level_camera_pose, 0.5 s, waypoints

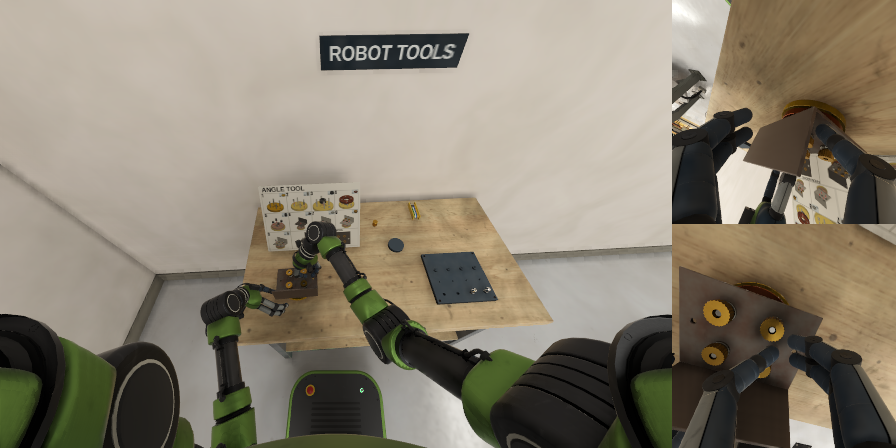R -108 807 389, 0 100 0, 87 0 50, 9, tips 0 -14 145, 12 12 147, -12 12 146. L -208 800 285, 61 77 17, -58 29 76, 69, tips 0 44 145, 12 -42 146, -12 -42 147. Base. Head 0 52. Camera 887, 0 79 62, 100 0 0
R473702347500600500587500550009t500500500i500500500m500500500 L448700321561577517442529576069t500500500i500500500m500500500 B500500500 E500500

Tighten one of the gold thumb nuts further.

R473700347500600500587500550010 Lt500499500
